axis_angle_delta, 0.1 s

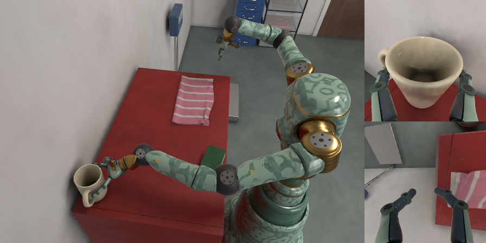R 354 -396 993, 21 -15 -97, 2 99 -15, 26, tips 0 -19 96, 0 18 97. L 692 296 964, 84 43 -33, 46 -89 0, 83, tips 0 53 95, 0 -53 95. Camera 369 668 1660, 10 -68 -73, -99 -15 1

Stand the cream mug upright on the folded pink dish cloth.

right position: 0.0 0.0 0.0; gripper: 2.6; thumb: 0.0 0.0 0.0; index: 0.0 0.1 0.1
left position: 0.0 0.0 0.0; gripper: 7.5; thumb: 0.0 -1.0 0.2; index: 0.0 1.2 0.2
